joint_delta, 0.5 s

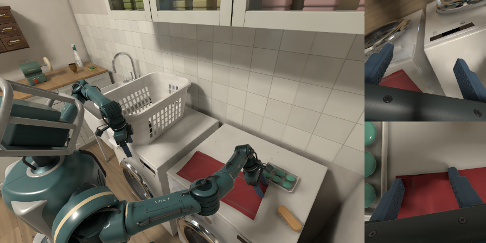R joints 89 34 -106 44 70 -77 -87, 636 -466 869, 12 -50 -86, -97 -22 -1, 63. L joints 118 28 -89 123 -67 86 -121, 312 47 1045, 8 -6 -100, 58 81 0, 86. Torso joints 342. Camera 70 -585 1614, 55 59 -58, 69 -72 -7

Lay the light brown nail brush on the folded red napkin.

R550550526539509449498500
